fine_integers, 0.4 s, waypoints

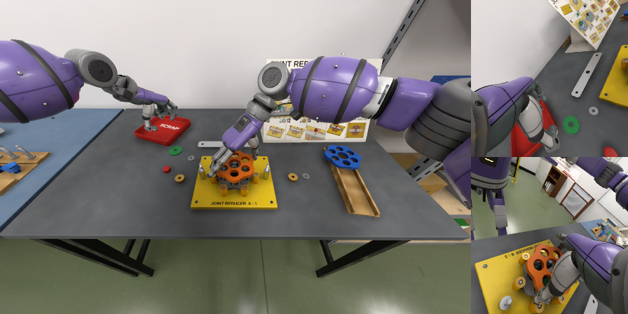R 487 -13 86, 1 -2 -100, -51 86 -2, 96, tips 16 -4 124, 27 143 98, 4 126 120, -10 35 63. L 632 237 117, 0 0 -100, -86 51 0, 35, tips 15 -12 111, 15 -82 112, 6 -43 74, -10 -41 66. Base. Head 0 45. Camera 183 0 415, 71 0 -71, 0 -100 0
48698,-1332,8557,-8313,30256,-289,9600,1550,-364,12449,2688,14332,9752,377,12626,12017,-987,3459,6322,63180,23739,11695,15556,-27257,-18,3535,1484,-1207,11061,1541,-8154,11171,620,-4330,7385,-985,-4058,6575,0,0,0,-7,7850

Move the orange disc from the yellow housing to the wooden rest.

48748,-1370,9354,-8320,30261,-289,9600,1337,627,12368,2705,14439,9604,426,11917,12516,-990,3507,6394,63163,23718,11697,15557,-27259,-16,3527,1506,-1149,11125,1539,-8149,11176,622,-4331,7396,-986,-4066,6511,-1,-3,0,14,7839
